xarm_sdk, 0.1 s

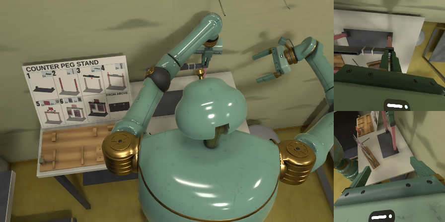R 543 -237 230, -5 82 -57, 100 5 0, 110. L 569 -20 228, -1 0 -100, 4 -100 0, 7. Base. Camera -277 90 1232, 51 3 -86, 6 -100 0
right.set_servo_cartesian([543.5, -236.5, 229.8, -179.8, -54.9, 92.9])
right.set_gripper_position(850)
left.set_servo_cartesian([568.7, -20.1, 228.3, -179.9, 0.5, 2.1])
left.set_gripper_position(54)
base.move(0.0, 0.0, 0.0)

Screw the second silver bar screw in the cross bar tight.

right.set_servo_cartesian([543.4, -236.6, 229.8, -179.8, -55.0, 93.0])
left.set_servo_cartesian([568.4, -20.7, 228.7, -180.0, 0.6, -18.0])
left.set_gripper_position(0)
base.move(-0.1, 0.1, 0.0)
